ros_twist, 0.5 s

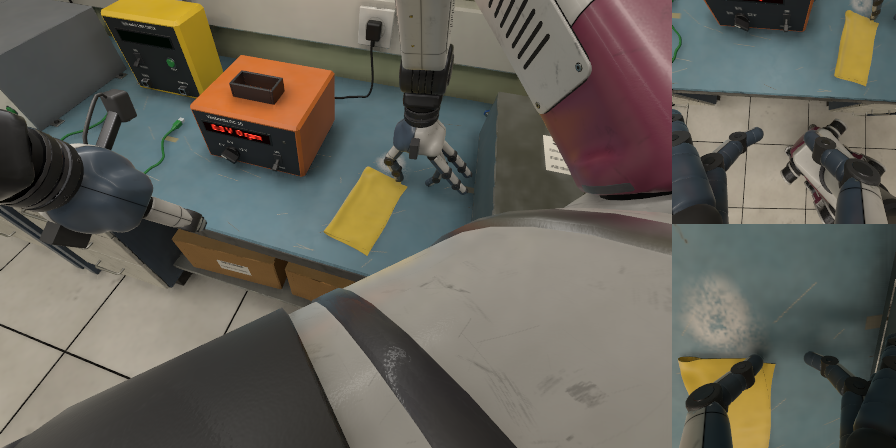R 462 -392 23, -9 -10 -99, -72 -68 13, 45, tips 0 -33 145, 23 102 129, 0 30 147, -23 99 132. L 427 46 192, 30 -32 -90, -72 -69 1, 45, tips 0 32 145, 23 -103 129, 0 -31 147, -23 -100 131. Camera 124 -32 506, 52 -26 -82, -45 -89 0

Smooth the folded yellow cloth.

right_twist: {linear: {x: 0.000, y: 0.001, z: 0.024}, angular: {x: 0.00, y: -0.01, z: -0.01}}
right_gripper: {position: 0.045}
right_thumb: {thumb_x: 0.000, thumb_y: 0.002, thumb_z: 0.001}
right_index: {index_x: 0.000, index_y: 0.000, index_z: 0.000}
right_middle: {middle_x: 0.000, middle_y: 0.000, middle_z: 0.000}
right_ring: {ring_x: 0.000, ring_y: 0.000, ring_z: 0.000}
left_twist: {linear: {x: 0.000, y: 0.000, z: 0.000}, angular: {x: 0.00, y: 0.00, z: 0.00}}
left_gripper: {position: 0.045}
left_thumb: {thumb_x: 0.000, thumb_y: 0.000, thumb_z: 0.000}
left_index: {index_x: 0.000, index_y: 0.000, index_z: 0.000}
left_middle: {middle_x: 0.000, middle_y: 0.000, middle_z: 0.000}
left_ring: {ring_x: 0.000, ring_y: 0.000, ring_z: 0.000}
